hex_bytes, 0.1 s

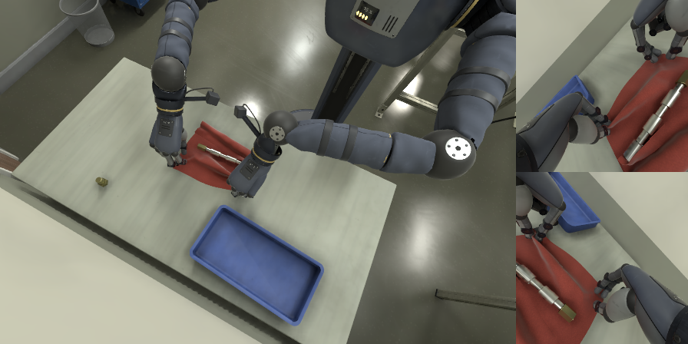R -182 632 290, 1 100 0, -22 0 -98, 10, tips 16 35 124, 25 61 126, 7 60 125, -10 42 61, -21 39 55. L -14 640 207, 0 100 1, 68 -1 73, 0, tips 15 -39 126, 24 -50 126, 6 -51 126, -10 -43 56, -22 -42 51. Camera 1536, 4 93 36, 100 -5 0

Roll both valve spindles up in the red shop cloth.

8087F98238008008179AA7FA7DB7F78008008007FB84D7FC800800800800800800800800800800800800FFF800800800800800800800800800800800800800800800
